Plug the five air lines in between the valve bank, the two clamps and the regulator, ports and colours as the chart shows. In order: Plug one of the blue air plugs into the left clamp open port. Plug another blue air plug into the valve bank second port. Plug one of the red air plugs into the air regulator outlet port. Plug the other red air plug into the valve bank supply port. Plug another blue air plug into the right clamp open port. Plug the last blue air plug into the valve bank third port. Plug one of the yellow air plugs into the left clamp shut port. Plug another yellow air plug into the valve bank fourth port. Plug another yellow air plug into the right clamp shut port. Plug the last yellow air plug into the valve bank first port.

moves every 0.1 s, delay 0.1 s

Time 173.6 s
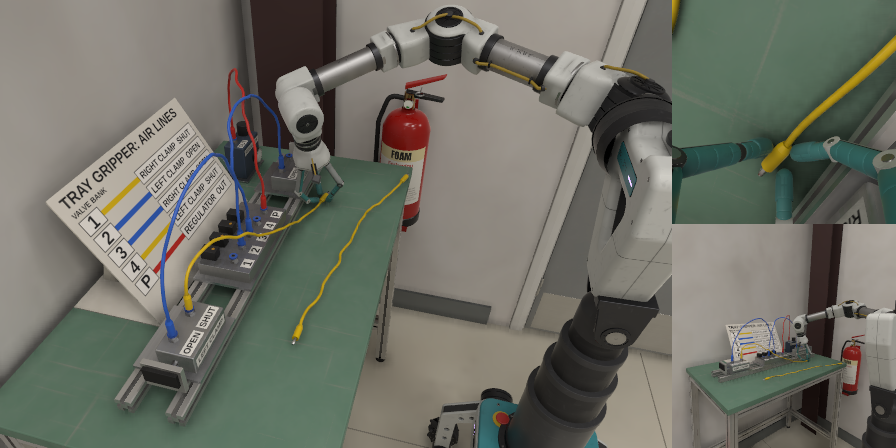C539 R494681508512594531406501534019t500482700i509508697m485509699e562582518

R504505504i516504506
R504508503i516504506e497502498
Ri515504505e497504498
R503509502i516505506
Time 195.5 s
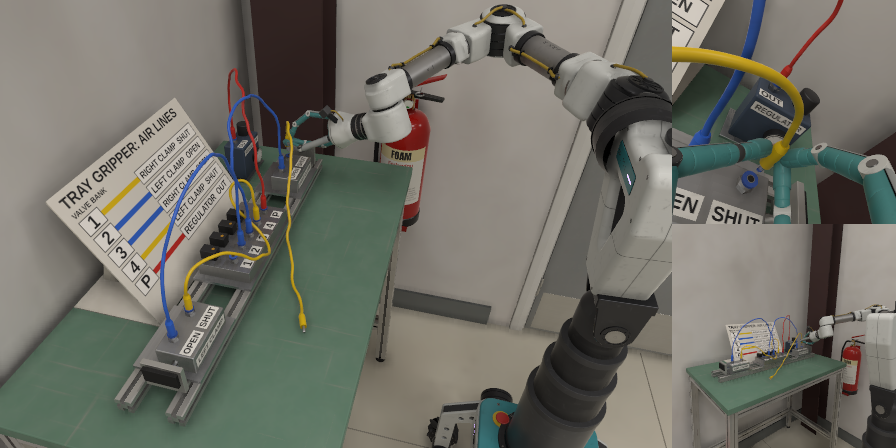C539 R474650528419539545543487589005t500483698i500503697m493502699e599588545

hold
hold
hold
R501500499498500498500e501495500
R502502499496500497500e503496501
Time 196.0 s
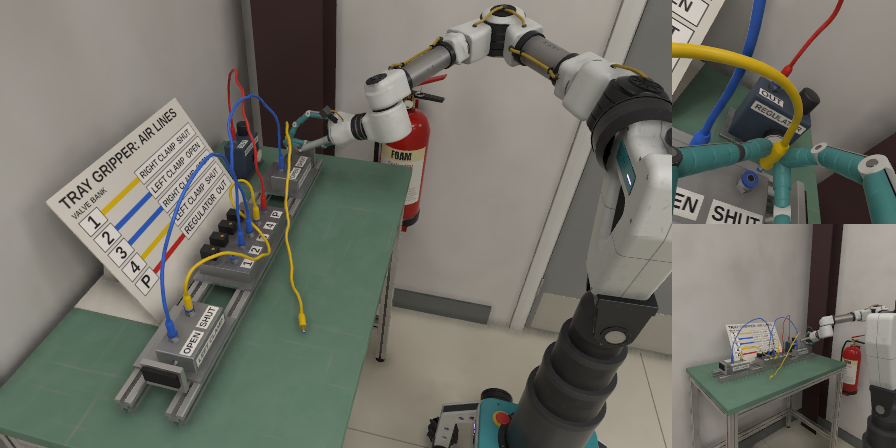C539 R474650528419539545543487589005t500483698i500502697m493502699e599587545

R502504499495500497500
R502505499496500497500
hold
hold
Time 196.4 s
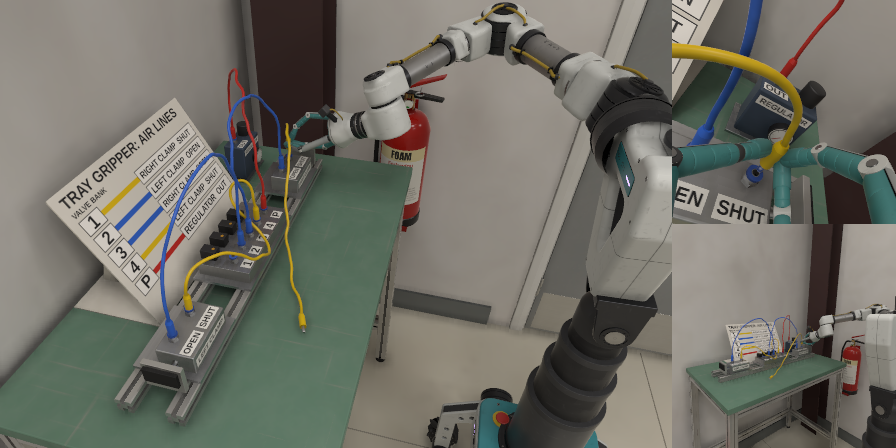C539 R474652528421544543543489590005t500483698i500502697m493502699e599587546

R500499498499500500500
hold
hold
hold
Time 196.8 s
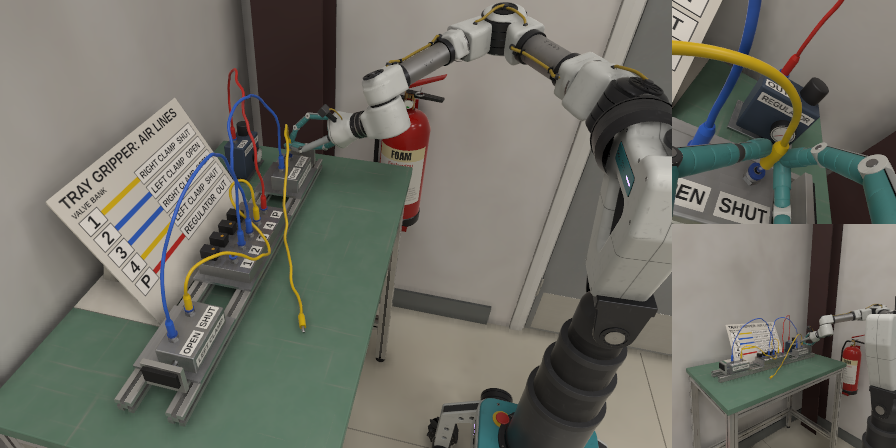C539 R474652528421544543543490590005t500483698i500502697m493502699e599587546

hold
hold
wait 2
R501500499
R502502499
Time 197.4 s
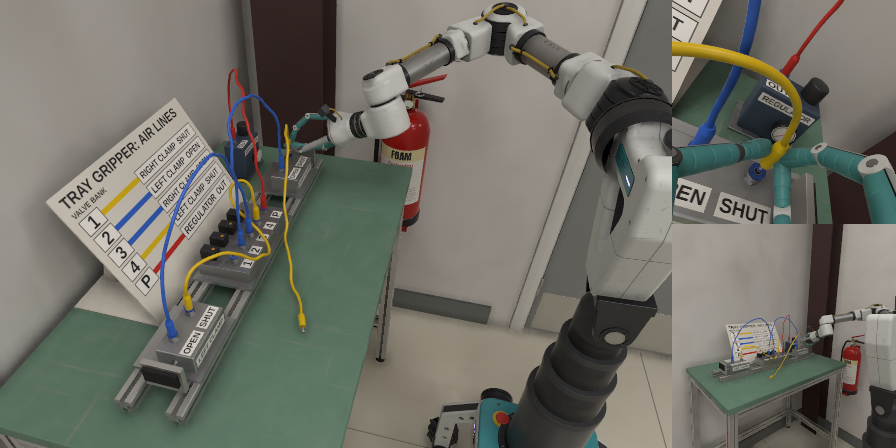C539 R474652528421544543543490590005t500482698i500502697m493502699e599587546

R502505499500500501500
R501507499
R501509499
R501510499t500521493i477485487m530485484
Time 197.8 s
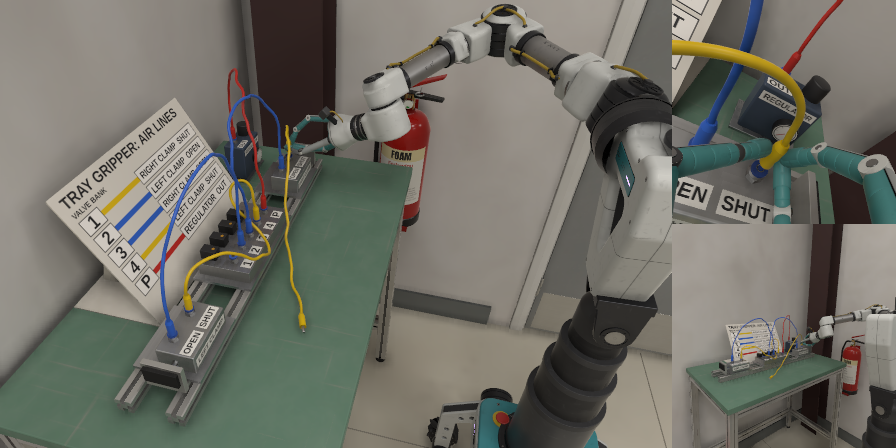C539 R474654528421543543543491590005t500482698i500502697m494502699e599588546

Rt500524491i474483484m533482481
R501506500t500527490i470481482m537480478
Rt500528489i468480480m538479477
hold
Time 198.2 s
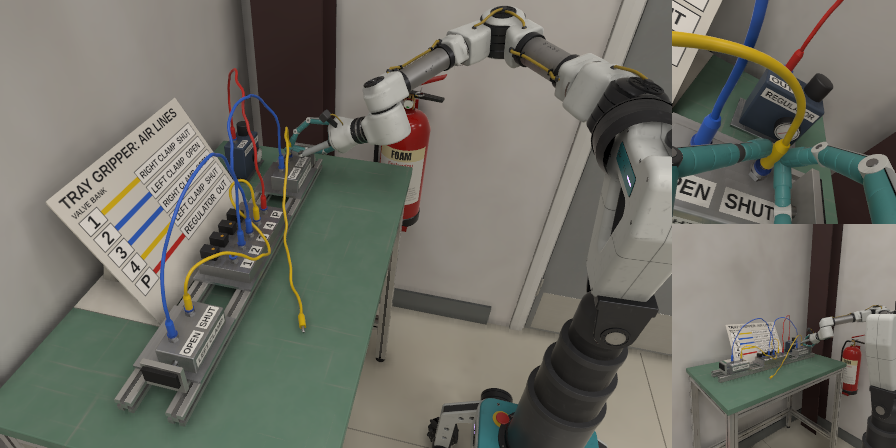C539 R474655528420543542543491590004t500483697i501502697m494502699e599589546

hold
hold
hold
R501505500
R501507500
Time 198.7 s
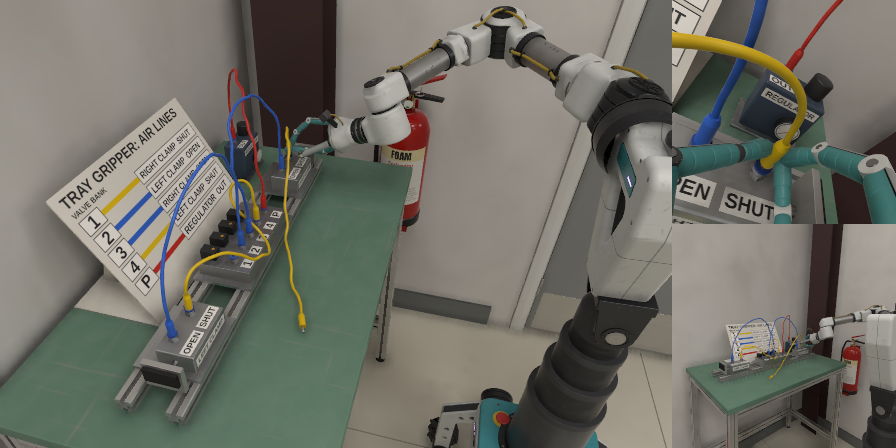C539 R474655528420543542543491590004t500483697i501502697m494502699e599589546

R501509500
R502512500
R502512500
R502512500
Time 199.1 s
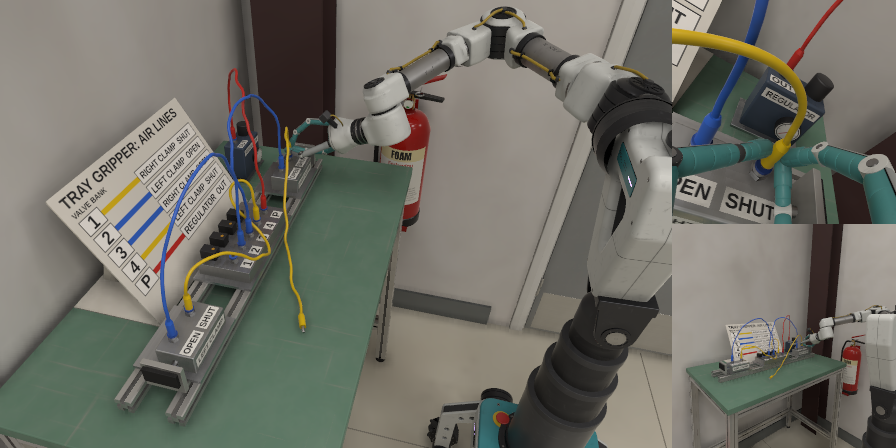C539 R474656528420542542543491590004t500483697i501503697m495502699e599590546

hold
hold
R501503500
R501498499
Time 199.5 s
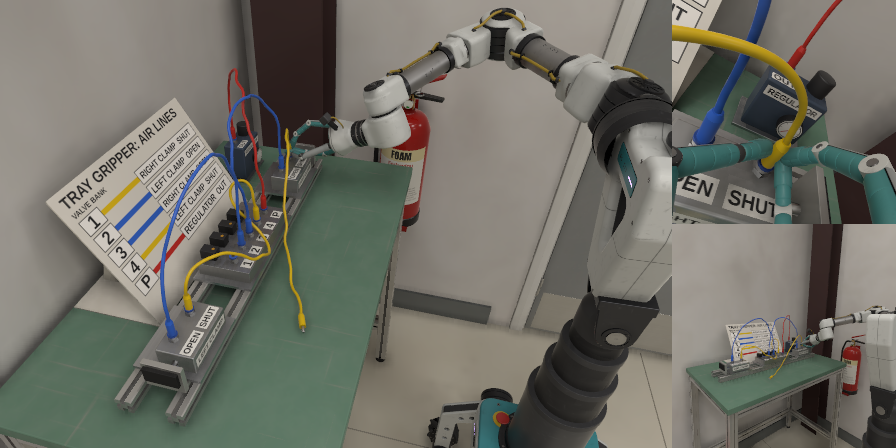C539 R474657528420542542543491590004t500483697i501503697m495502699e599590546

R501496499
R501495499
R501497499
R501500499t500525491i472482484m535482480
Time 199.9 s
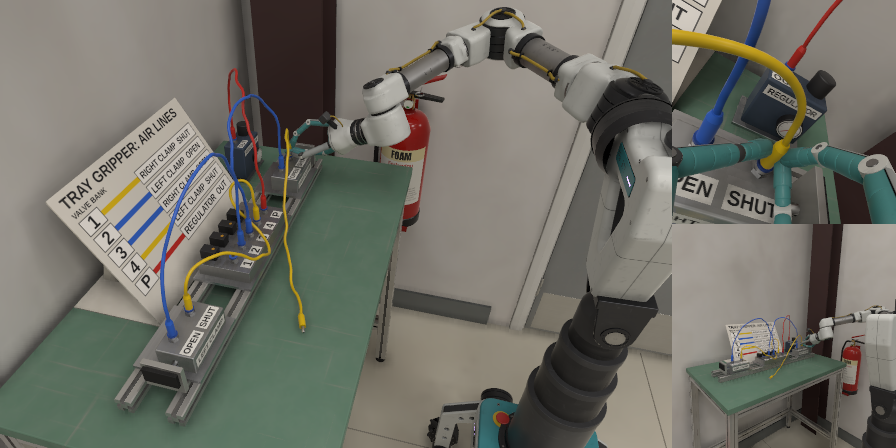C539 R474656528421544542543491590004t500483697i500502697m494502699e599589546

Rt500519494i479486489m528486485
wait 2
Rt500510497i489492495m515492494
Rt500501500i499500500m500500501
Rt500499500i501500500m499500500
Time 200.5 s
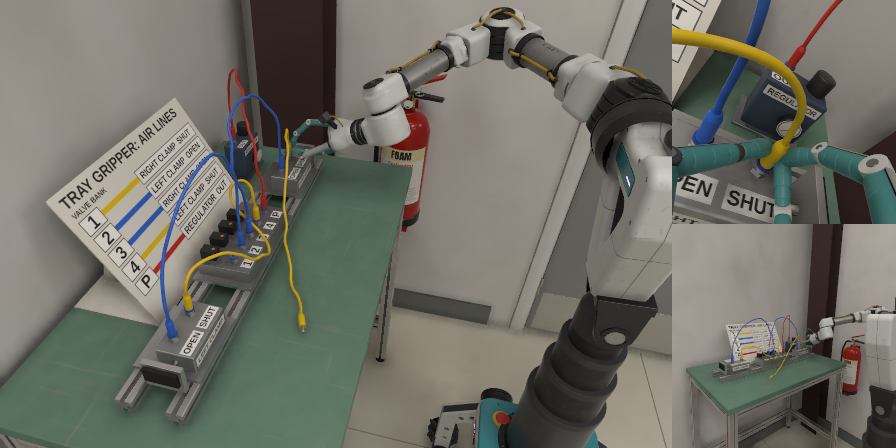C539 R475656528421544543543491590007t500482698i501503697m493503700e599589546

Rt500499500i501500500m499500500
Rt500499500i502500500m499500499
Rt500498500i502501500m499501499
Rt500493500i512505501m493505499
Rt500491501i518508502m490507500
